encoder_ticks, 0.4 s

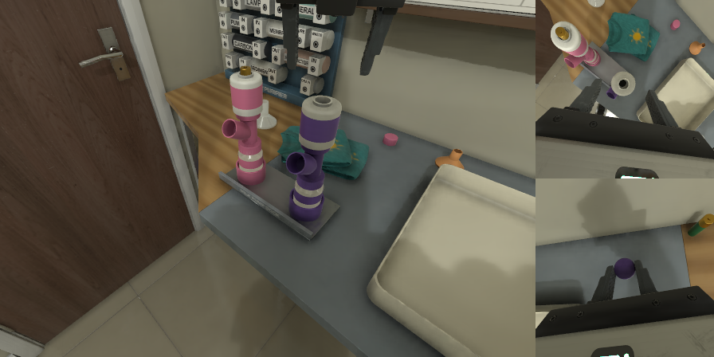R joints 110 80 -121 76 -96 46 -158, 512 -599 64, 54 -20 -82, -36 -93 0, 34. L joints 149 13 -120 94 126 -72 66, 443 32 296, 38 1 -93, 2 -100 0, 76. Torso joints 375. Base. Head 15 43. Camera 120 21 394, 71 19 -68, 26 -97 0
3304,2958,667,2917,954,2575,246,34,3738,2200,685,3116,3481,1233,2798,76,375,0,0,2048,2218,2538

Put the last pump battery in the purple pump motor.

3305,2958,667,2917,954,2576,246,24,3771,2198,708,3070,3519,1171,2768,76,375,0,0,2048,2218,2538
